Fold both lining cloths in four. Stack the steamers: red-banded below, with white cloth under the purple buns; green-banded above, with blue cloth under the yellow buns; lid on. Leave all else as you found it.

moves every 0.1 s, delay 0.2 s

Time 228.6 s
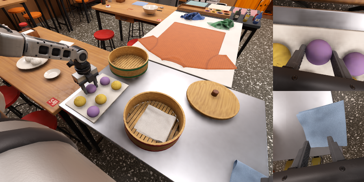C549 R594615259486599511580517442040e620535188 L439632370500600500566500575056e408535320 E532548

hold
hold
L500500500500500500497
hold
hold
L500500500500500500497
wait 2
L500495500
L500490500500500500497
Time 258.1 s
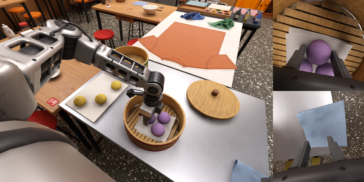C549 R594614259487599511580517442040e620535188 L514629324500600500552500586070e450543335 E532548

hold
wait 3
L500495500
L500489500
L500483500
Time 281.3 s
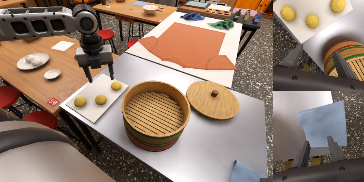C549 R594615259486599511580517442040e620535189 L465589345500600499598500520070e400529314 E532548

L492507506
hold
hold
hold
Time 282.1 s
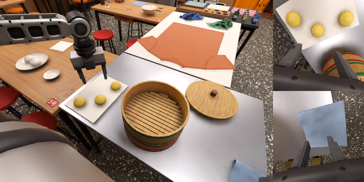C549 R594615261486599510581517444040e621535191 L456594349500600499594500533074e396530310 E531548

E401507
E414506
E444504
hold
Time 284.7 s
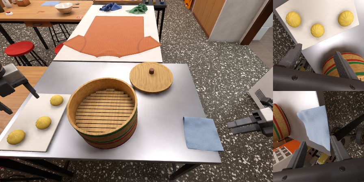C551 R590621302424564506564577495059e627538244 L404593314500600500566500575074e370529251 E502550

R505515500501500513500
R503512500500500510500
R502509500500500507500
R501505500501500504500
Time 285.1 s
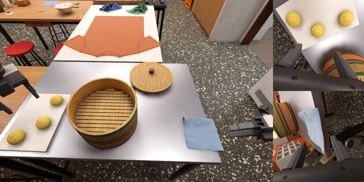C551 R593627301412547507547588497056e623549252 L404593314500600500566500575074e370529250 E502550

R500502500
hold
hold
hold
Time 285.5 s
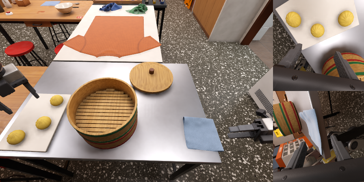C551 R593630301409540507540591498056e620554255 L404593314500600500566500575074e370529251 E502550

R498501500
R496502500
R495502500
R494502501500500500503
R494502501
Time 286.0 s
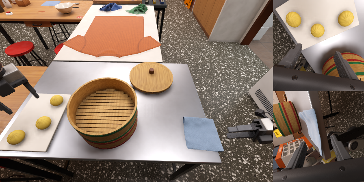C551 R592630301409541507541591498056e620554255 L404593314500600499566500575074e370529251 E502550

R494503500500500501500
R495503500500500501496
R495502501
R495501501e500500504
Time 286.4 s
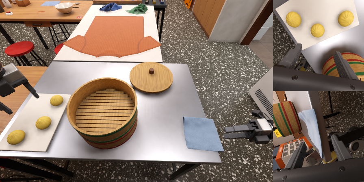C551 R590632302409540507540592498057e620555255 L404593314500600499566500575074e371529251 E502550

R495502500e499499504
R495502500
R494503500500500501500
R494503500500500501503
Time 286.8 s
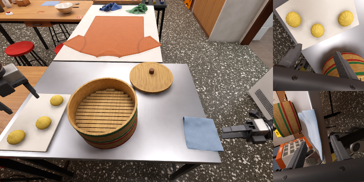C551 R588632302409540507540592498055e620555256 L404593314500600500566500575074e370529250 E502550

R495502501
R495502500500500500495
R495502500
R495502500
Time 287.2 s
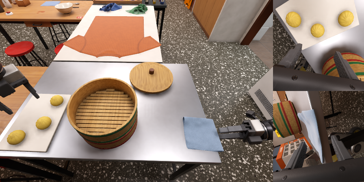C551 R585634302408539507539592498058e619556256 L404594314500600499566500575074e370529251 E502550

R495502501500500501505
R495502500
R495502500
R495502501
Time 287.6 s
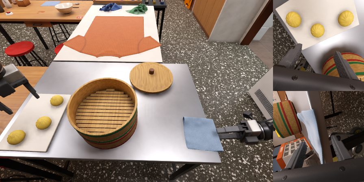C551 R583635302408538507538592498053e619556257 L404594314500600499566500575074e370529251 E502550

R494502501
R495502500
R497502500
hold
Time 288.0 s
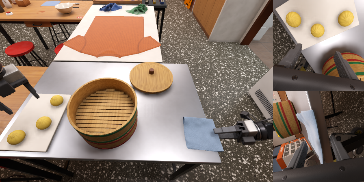C551 R581635302408538507538592498053e618557257 L404594314500600499566500575074e370529251 E502550

hold
hold
R500500500500500501460
R500500500500500501460
R500500500500500500462
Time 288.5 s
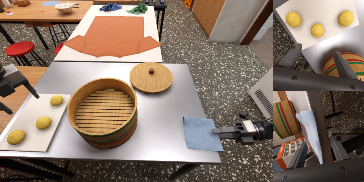C551 R580636303408538507538593498052e618557257 L404594314500600500566500575074e370529251 E502550

hold
hold
hold
hold
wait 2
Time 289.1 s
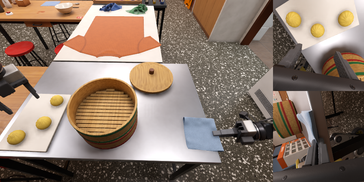C551 R580635303407537507537593498004e618558257 L404594314500600500566500575074e371529251 E502550

hold
R500498499
R500493500500500498500
R499488500
R497483501500500498500
R496479501500500498500
R496476501499500497500
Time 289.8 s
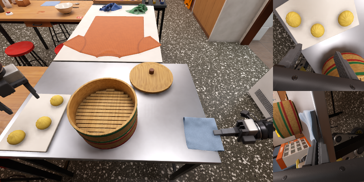C551 R580633303408539507539592498003e620554255 L404594314500600499566500575074e370529251 E502550

R494474501499500496500
R491471501500500496500
R488468502500500496500
R487467503500500496500
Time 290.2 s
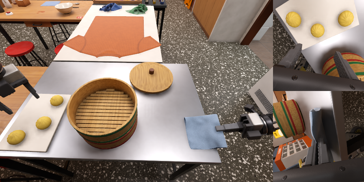C551 R578623303410543507543590497003e624546250 L404594314500600499566500575074e370529251 E502550

R485466503500500496500
R484466502499500495500
R483467502499500495500
R482468503500500496500
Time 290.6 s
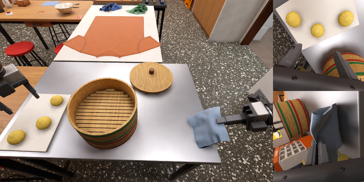C551 R572608304413549507549587497003e627538243 L404594314500600499566500575074e370529251 E502550

R481468504500499496500
R479468504500499496500
R477468504500499496500
R475468504499500495500
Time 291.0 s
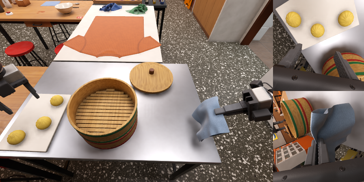C551 R564594305417555507555583497003e628533239 L404594314500600499566500575074e370529251 E502550

R473468504499500495500
R472470505500499496500
R471473505500499496500e497494519 Le500501500
R470475505499500495500e496493523
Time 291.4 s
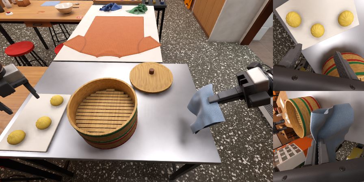C551 R553580307421561506561579497003e628532241 L404594314500600499566500575074e370529251 E502550

R469478505499500495500e493493526
R469482505500499495500e491492528
R467484505500499495500e489489531
R467486504500500495500 Le499498501
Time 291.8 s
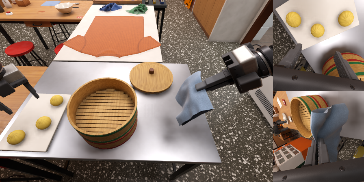C551 R541569309426567505567574497003e626529251 L404593314500600499566500575074e371529251 E502550

R479491503
hold
hold
R501500500
